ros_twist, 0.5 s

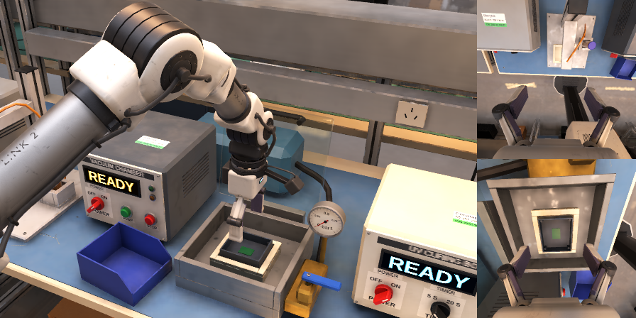R 600 -420 974, 0 0 -100, -100 0 0, 91. L 564 248 1254, 0 0 -100, 0 -100 0, 96. Camera -125 -727 1586, 79 35 -51, 42 -91 1

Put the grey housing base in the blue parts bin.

right_twist: {linear: {x: 0.001, y: -0.003, z: -0.090}, angular: {x: 0.00, y: 0.00, z: 0.00}}
right_gripper: {position: 0.091}
left_twist: {linear: {x: 0.001, y: 0.000, z: 0.000}, angular: {x: 0.00, y: 0.00, z: 0.00}}
left_gripper: {position: 0.096}
